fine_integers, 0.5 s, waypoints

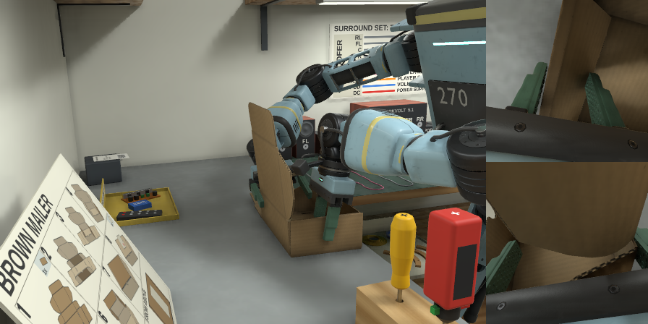R 458 -175 883, 2 94 -34, 100 -5 -8, 110. L 439 2 865, 17 0 -99, -3 -100 0, 45. Base. Camera 819 807 1230, -25 -94 -24, -96 26 -3
45816,-17500,88285,-15315,-13701,-9823,10994,43941,200,86461,31278,-482,2688,4471,0,0,0

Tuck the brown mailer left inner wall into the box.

45803,-17608,87984,-15248,-13818,-9944,11000,43982,949,85380,31267,-459,2718,3470,-7,1,0
